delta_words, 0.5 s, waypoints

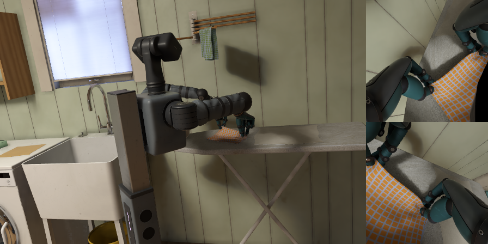R 262 459 1560, 0 100 1, 66 -1 75, 2, tips 15 31 124, 23 48 125, 6 48 124, -10 40 62, -21 40 55. L 167 434 1672, 0 100 -1, -84 0 -54, 1, tips 14 -30 125, 24 -45 124, 7 -46 125, -10 -43 56, -22 -42 51. Camera 1357, -3 22 97, 99 12 0

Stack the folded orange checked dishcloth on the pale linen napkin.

R right 2 up 25 tipaway 0 close 1t501514496i498493497m499494498r500501496l500501497 L right 0 close 1t501485496i498505498m499504497r500500500l500501501
